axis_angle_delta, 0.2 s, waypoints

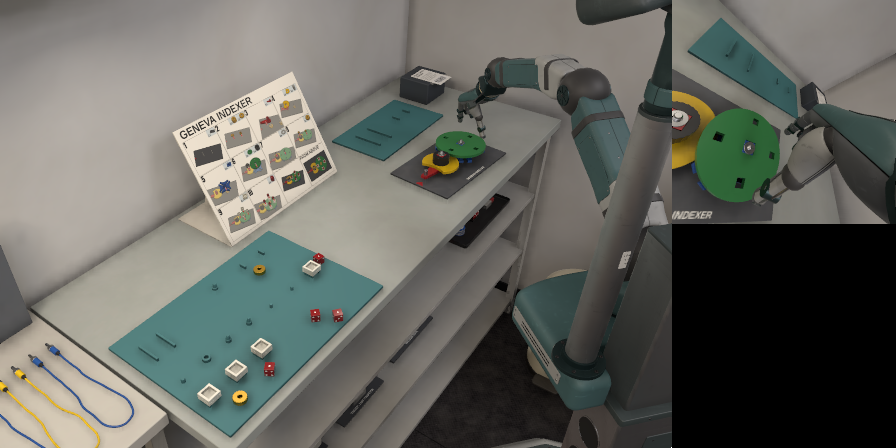R 798 18 100, 3 -16 -99, 97 23 0, 65, tips 15 -9 124, 15 98 126, 6 43 74. Base. Camera -691 740 960, 78 -17 -60, -22 -98 -1

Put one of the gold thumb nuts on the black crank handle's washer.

position: -1.8 3.1 -0.1; rotation: 0.00 0.00 1.00 2.0; gripper: 4.6; thumb: 0.0 1.5 0.1; index: 0.0 -0.9 0.0; middle: -0.1 0.0 -0.1
base: 0.0 0.0 0.0
